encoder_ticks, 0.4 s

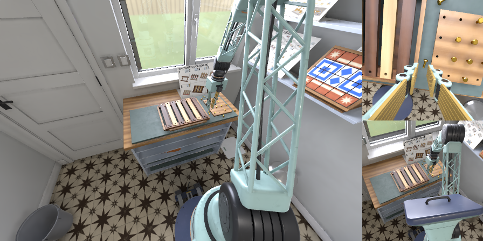R joints 23 38 111 2 31 -25, 692 -277 109, 1 2 -100, 1 -100 -2, 25. Torso joints 160. Camera 55 185 749, 64 -21 -74, -32 -95 0
2312,2485,3310,2070,2397,1761,25,160

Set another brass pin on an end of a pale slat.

2351,2494,3320,2050,2381,1740,25,160
